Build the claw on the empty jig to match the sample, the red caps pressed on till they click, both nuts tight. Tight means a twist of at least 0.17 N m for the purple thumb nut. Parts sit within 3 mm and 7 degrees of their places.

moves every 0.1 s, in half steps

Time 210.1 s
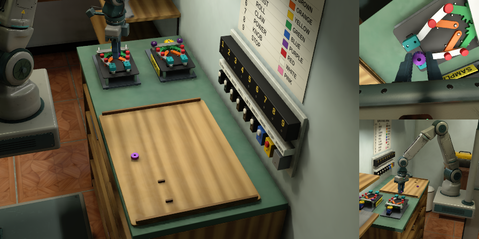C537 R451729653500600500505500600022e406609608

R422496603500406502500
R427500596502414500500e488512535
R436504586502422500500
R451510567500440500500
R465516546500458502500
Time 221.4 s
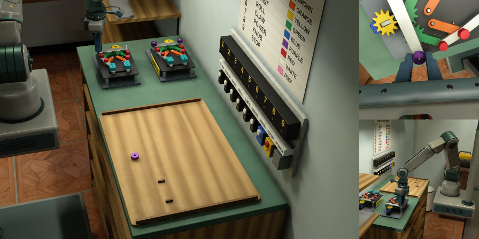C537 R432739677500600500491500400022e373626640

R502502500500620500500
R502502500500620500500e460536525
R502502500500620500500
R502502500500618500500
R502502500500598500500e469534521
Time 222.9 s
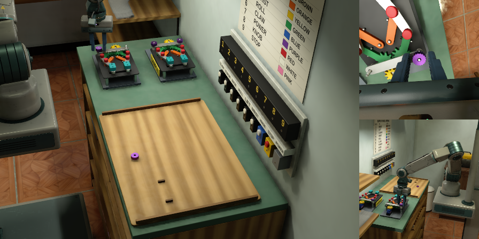C537 R433739677500600501400500493031e361638648

R500498500498466500500
R500498500500438500500
R502498498502412500500e524472484
R502500498500396500500
R500500500500390500500
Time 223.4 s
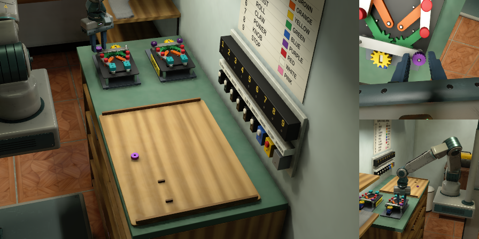C537 R433739677500600500428500431031e365632645

R500500502500388500500
R500500500500388500500e535472478
R500500500500388500500
R500498500500388500500
R502498498500390500500e537476477
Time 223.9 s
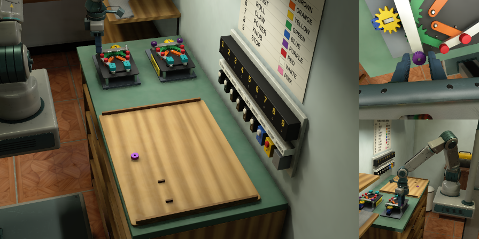C537 R433739677500600500521500402031e376624639

R500500500500390500500
R498500500500390500500
R500498500500390500500e533484480
R500500498500390500500
R500500500500388500500
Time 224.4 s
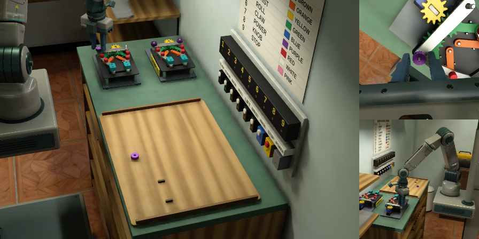C537 R432739677500600500594500465031e385620634

R502500500500388500500e534488484
R502498500500390500500
R498500500500390500500
R500500500500390500500
R500500498500390500500e528494485
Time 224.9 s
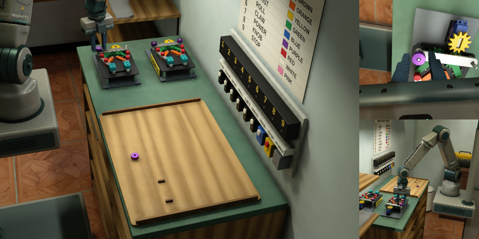C537 R433739677500600500580499560031e394617629

R500500498500388500500
R500500500500388500500
R502498500500390500500
R500498500500390500500e526498485
R500500500500390500500
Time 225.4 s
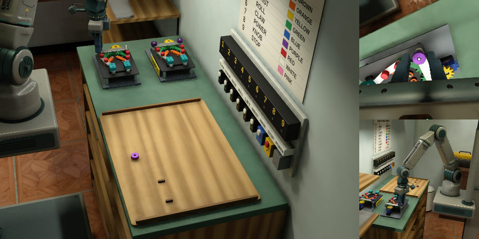C537 R433739677500600500491500600031e402616625

R500500500500400500500
R500500500500420500500
R500500500500450500500
R500500500500478502500
hold
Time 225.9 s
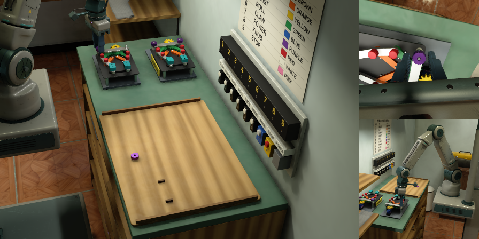C537 R433739677500600500444500583031e407616622

hold
hold
hold
R500500498500500500469
hold
hold
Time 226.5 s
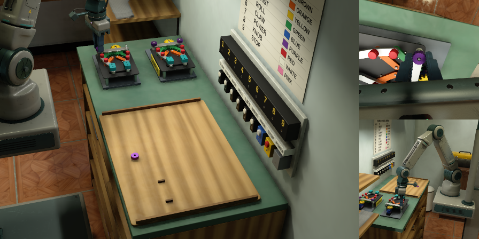C537 R433739677500600500444499583022e407616622

hold
R500500500500504500500
R500500500500526500500
R500500500500552500500e479498510
R500500500500582500500
R500500500500606500500
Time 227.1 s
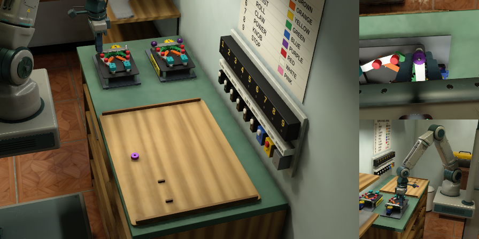C537 R433739677500600501476499597022e404616624

R500500500500618500500
R500500500500620500500e463504519
R500500500500620500500
R500500500500620500500
R500500500500620500500
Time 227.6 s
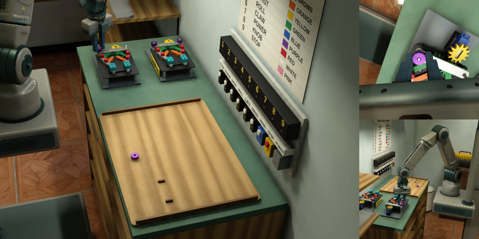C537 R433739677500600501574499567022e395617628

R500500500498620500500e463510521
R500500500498620500500
R500500500500620500500
R500502500500620500500e463514523
R500502500500620500500
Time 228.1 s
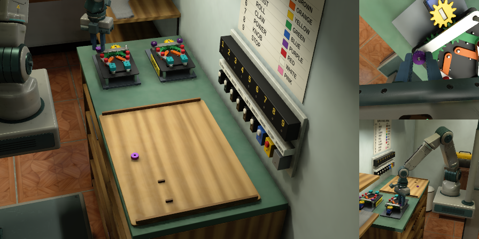C537 R433739677500600501594500465022e386619633

R500502500500620500500
R500502500500620500500e460520525
R502502500500620500500
R502502500500620500500
R502502500500620500500e458530525
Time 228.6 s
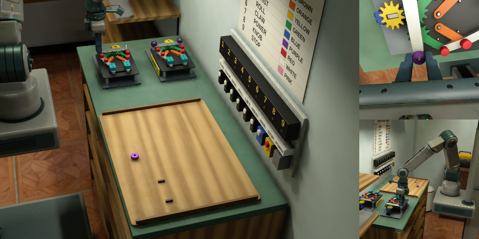C537 R432739677500600500513500401022e376624639

R502502500500620500500
R502502500500622500500
R502502500500622500500e458536527
R502502500500620500500
R502502500500616500500
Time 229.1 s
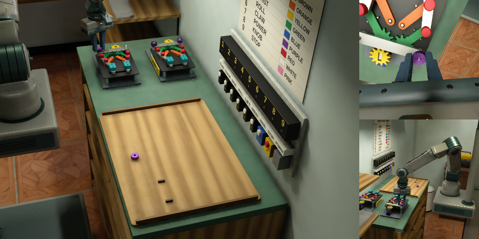C537 R432739677500600501418500443022e365633646

R502502500500596500500e469534520
R500502500500572500500
R500502500500540500500
hold
hold
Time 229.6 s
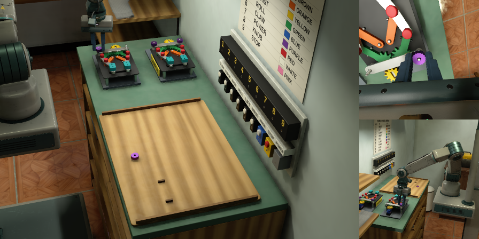C537 R432739677500600501400500494022e360638649

hold
R502502500500500500514
R502502500500500500509
hold
R500500498
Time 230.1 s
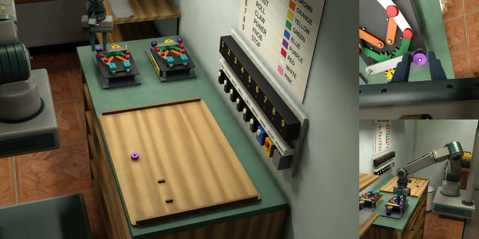C537 R433740677500600501400500494031e360638649

R500500498500488500500
R500498498500466500500
R500498500500436500500
R500498500500410500500e524474484
R500500500500396500500
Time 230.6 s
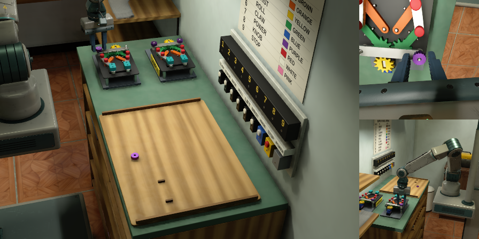C537 R433740677500600500416500445031e364634646

R500500500500390498500
R500498500500388500500
R500498498500388500500e535472480
R502500500500390500500
R500500500500390500500
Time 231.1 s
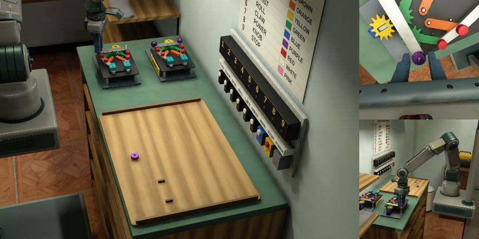C537 R433740677500600500501500400031e373626641

R500500500500388500500
R500500498500388500500e535480480
R500500500500390500500
R500498500500390500500
R500498500500390500500
